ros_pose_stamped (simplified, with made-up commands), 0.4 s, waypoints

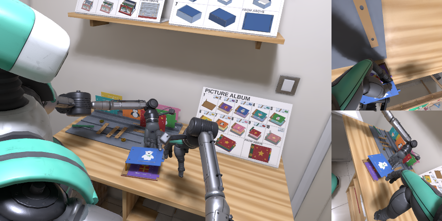R 448 15 167, -1 -1 -100, 13 99 -2, 86, tips 16 -4 124, 24 97 126, 6 97 125, -10 41 66, -21 39 60. L 507 208 74, -29 -95 -9, 0 -9 100, 0, tips 15 -40 124, 23 -51 126, 6 -53 125, -10 -43 56, -22 -42 51. Base. Camera 74 -478 679, 49 75 -45, 86 -51 8
right_pose: {position: {x: 0.4477, y: 0.0155, z: 0.1671}, orientation: {x: -0.066, y: -0.998, z: 0.008, w: 0.006}}
right_gripper: {position: 0.0858}
right_thumb: {thumb_x: 0.0155, thumb_y: -0.0036, thumb_z: 0.1244}
right_index: {index_x: 0.0237, index_y: 0.0969, index_z: 0.1255}
right_middle: {middle_x: 0.0061, middle_y: 0.0975, middle_z: 0.1253}
right_ring: {ring_x: -0.0097, ring_y: 0.0407, ring_z: 0.0657}
right_little: {little_x: -0.0214, little_y: 0.0389, little_z: 0.0596}
left_pose: {position: {x: 0.5070, y: 0.2076, z: 0.0740}, orientation: {x: 0.730, y: -0.100, z: -0.110, w: 0.667}}
left_gripper: {position: 0.0000}
left_thumb: {thumb_x: 0.0148, thumb_y: -0.0401, thumb_z: 0.1238}
left_index: {index_x: 0.0231, index_y: -0.0512, index_z: 0.1260}
left_middle: {middle_x: 0.0064, middle_y: -0.0528, middle_z: 0.1250}
left_ring: {ring_x: -0.0099, ring_y: -0.0428, ring_z: 0.0559}
left_little: {little_x: -0.0220, little_y: -0.0419, little_z: 0.0505}
base: {forward: 0.0000, left: 0.0000, turn_left: 0.000}

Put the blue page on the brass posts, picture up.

right_pose: {position: {x: 0.4475, y: 0.0156, z: 0.1672}, orientation: {x: -0.066, y: -0.998, z: 0.008, w: 0.005}}
right_gripper: {position: 0.0855}
right_thumb: {thumb_x: 0.0155, thumb_y: -0.0035, thumb_z: 0.1244}
right_index: {index_x: 0.0237, index_y: 0.0971, index_z: 0.1255}
right_middle: {middle_x: 0.0060, middle_y: 0.0976, middle_z: 0.1253}
right_ring: {ring_x: -0.0098, ring_y: 0.0408, ring_z: 0.0659}
right_little: {little_x: -0.0209, little_y: 0.0392, little_z: 0.0597}
left_pose: {position: {x: 0.4958, y: 0.2146, z: 0.0654}, orientation: {x: 0.728, y: -0.098, z: -0.112, w: 0.669}}
left_thumb: {thumb_x: 0.0178, thumb_y: -0.0565, thumb_z: 0.1176}
left_index: {index_x: 0.0210, index_y: -0.0423, index_z: 0.1227}
left_middle: {middle_x: 0.0054, middle_y: -0.0449, middle_z: 0.1209}
left_ring: {ring_x: -0.0100, ring_y: -0.0430, ring_z: 0.0558}
left_little: {little_x: -0.0216, little_y: -0.0419, little_z: 0.0504}
base: {forward: -0.0001, left: 0.0001, turn_left: 0.000}
